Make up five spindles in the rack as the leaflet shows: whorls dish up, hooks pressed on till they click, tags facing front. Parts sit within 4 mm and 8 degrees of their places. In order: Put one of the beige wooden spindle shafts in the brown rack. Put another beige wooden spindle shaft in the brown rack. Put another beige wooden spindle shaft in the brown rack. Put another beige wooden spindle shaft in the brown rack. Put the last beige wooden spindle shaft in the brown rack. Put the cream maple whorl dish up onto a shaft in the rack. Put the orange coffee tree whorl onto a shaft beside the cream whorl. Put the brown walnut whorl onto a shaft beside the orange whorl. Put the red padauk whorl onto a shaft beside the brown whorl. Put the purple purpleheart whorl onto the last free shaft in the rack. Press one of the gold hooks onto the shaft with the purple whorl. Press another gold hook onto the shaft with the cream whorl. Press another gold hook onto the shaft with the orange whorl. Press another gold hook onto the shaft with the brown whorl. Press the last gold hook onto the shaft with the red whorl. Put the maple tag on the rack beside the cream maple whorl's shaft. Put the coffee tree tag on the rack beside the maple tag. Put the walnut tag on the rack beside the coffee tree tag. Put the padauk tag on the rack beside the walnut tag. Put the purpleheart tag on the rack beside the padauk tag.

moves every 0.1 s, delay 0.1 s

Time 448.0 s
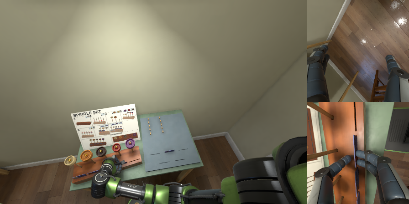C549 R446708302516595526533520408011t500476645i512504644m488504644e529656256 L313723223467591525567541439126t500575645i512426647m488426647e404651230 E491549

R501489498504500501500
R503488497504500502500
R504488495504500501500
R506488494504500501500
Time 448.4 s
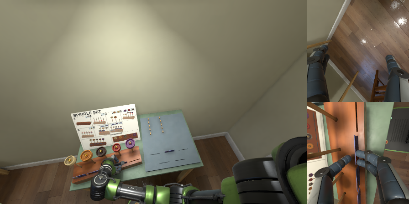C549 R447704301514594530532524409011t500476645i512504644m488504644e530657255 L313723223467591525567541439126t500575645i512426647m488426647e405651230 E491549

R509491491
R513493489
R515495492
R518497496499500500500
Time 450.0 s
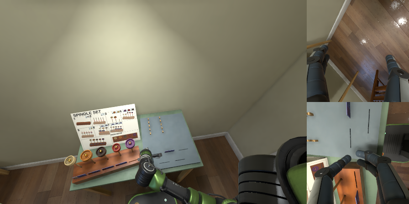C549 R497702311514596524525520405011t500476645i512504644m488504644e570658244 L312723223467591525567541439126t500575645i512426647m488426647e404651230 E491549

R555513526500503500500
R552514526500503500500
R548514524500503500500
R543513520
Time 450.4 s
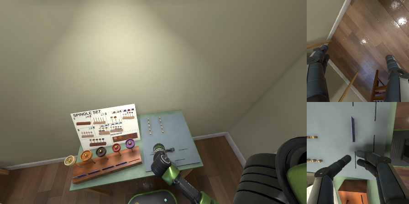C549 R515706320514596523521520404011t500476645i512504644m488504644e575655233 L312723223467591525567542439126t500575645i512426647m488426647e404650230 E491549

R533509515501502499500
R522506510
R511503505
R505501502500500500500
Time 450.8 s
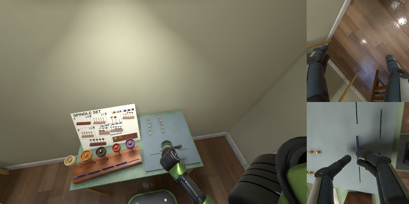C549 R526709325515596523519520404011t500476645i512504644m488504644e572654226 L312723223467591525567542439126t500575645i512426647m488426647e404650230 E491549

hold
hold
R501500500
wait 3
R500501499
R500503499
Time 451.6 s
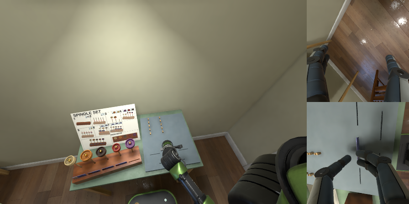C549 R527710325515596523520520404011t500476645i512504644m488504644e572654226 L312723223467591525567541439126t500575645i512426647m488426647e404650230 E491549

R499507499
R499510500
R499513500
R499514500
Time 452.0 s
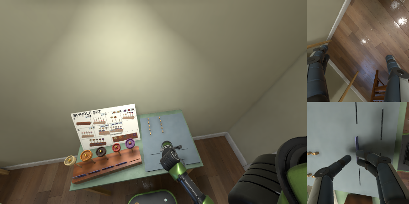C549 R526712325515596523520520404011t500476645i512504644m488504644e572654226 L312723223467591525567541439126t500575645i512426647m488426647e404650230 E491549

R500514500
R500512500
R501511501
R500509501
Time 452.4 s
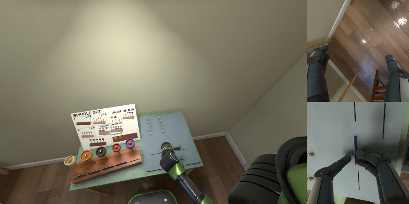C549 R526717325515596523520520404011t500476645i512504644m488504644e572655227 L312723223467591525567541439126t500575645i512426647m488426647e404650230 E491549

R500507502
R500505501
hold
hold
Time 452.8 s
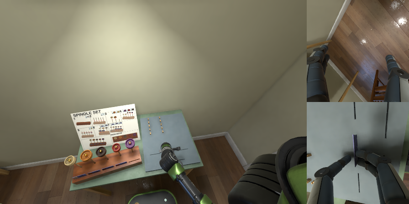C549 R525719326515596523520520404011t500476645i512504644m488504644e571655228 L312723223467591525567541439126t500575645i512426647m488426647e404650230 E491549

hold
Rt500504501i500497498m500497498
Rt500503501
Rt500503501
Rt500504500
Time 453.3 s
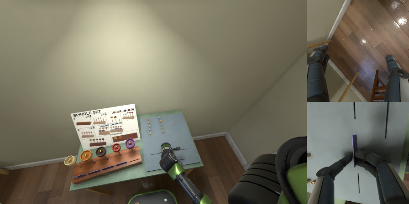C549 R525719326515596523520520404006t500479646i512502643m488502642e571655228 L312723223467591525567541439126t500575645i512426647m488426647e404650230 E491549

Rt500505500i500499499
Rt500505500
Rt500505499
Rt500506499
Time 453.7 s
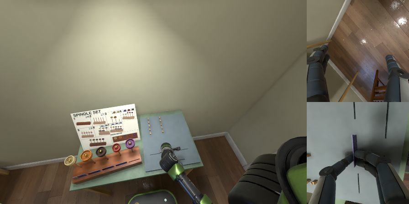C549 R525719326515596523520520404001t500484646i512501642m488502642e571655228 L312723223467591525567541439126t500575645i512426647m488426647e404650230 E491549

Rt500506499
R501500500i500498499m500499499
Rt500506499m500498499
Rt500506499i500496499m500496498
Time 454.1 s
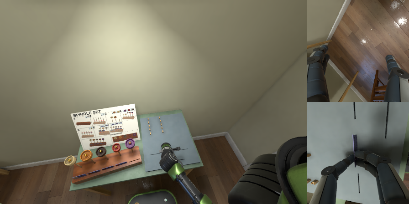C549 R525719326515596523520520404000t500487646i512502642m488502642e571655228 L312723223467591525567541439126t500575645i512426647m488426647e404650230 E491549

Rt500507498i500495498m500495497
Rt500508497m500494497
R502499500i500495497
R502498500
R502496500
R501495499
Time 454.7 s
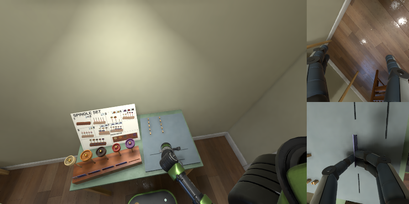C549 R526719326515596523520520404000t500488646i512502642m488502642e571655228 L312723223467591525567541439126t500575645i512426647m488426647e404650230 E491549

R501493499
R501491499
R501488499
R501486499
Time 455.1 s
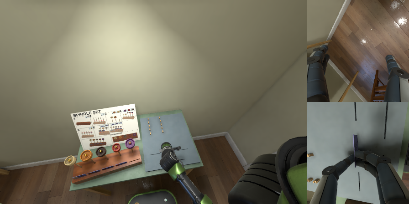C549 R526717326515596523520520404000t500488646i512502642m488502642e571655227 L312723223467591525567541439126t500575645i512426647m488426647e404650230 E491549

R501482499
R497479497
R484477491500499500500
R469477483501498499500
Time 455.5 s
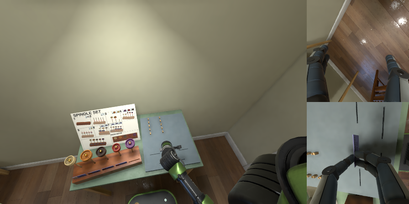C549 R526711326515596523519520404000t500488646i512501642m488502642e572655227 L312723223467591525567541439126t500575645i512426647m488426647e404650230 E491549

R457478478501497499500
R451482476501496499500
R448488478500496499500
R445494480500496499500
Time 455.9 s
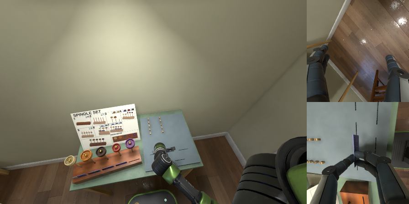C549 R513704319516596525523521405000t500488646i512501642m488501642e575656234 L312723223467591525567541439126t500575645i512426647m488426647e404650230 E491549

R443498482499496500500
R442500482499496500500
R443501482499496500500
R446501482500496500500
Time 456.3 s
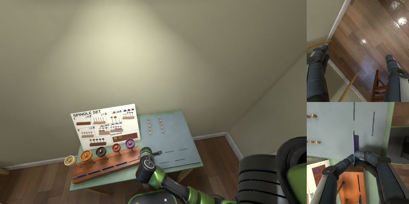C549 R493703313515595526528521406000t500488646i512501642m488501642e568658245 L312723223467591525567541439126t500575645i512426647m488426647e404650230 E491549

R456501486500496501500
R466501490
R472502494499498501500
R472502497
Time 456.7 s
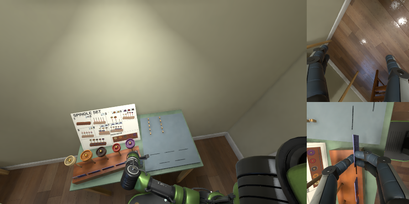C549 R477703308515595526532521407000t500488646i512501642m488501642e557660251 L313723223467591525567541439126t500575645i512426647m488426647e404651230 E491549

R475503499
R480503500
R487503501
R492503500
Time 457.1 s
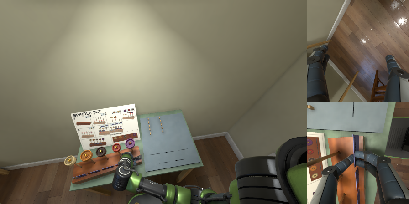C549 R468704307514596526532520408000t500488646i512501642m488501642e549660253 L312723223467591525567541439126t500575645i512426647m488426647e404651230 E491549

hold
hold
hold
R501499500501500501500
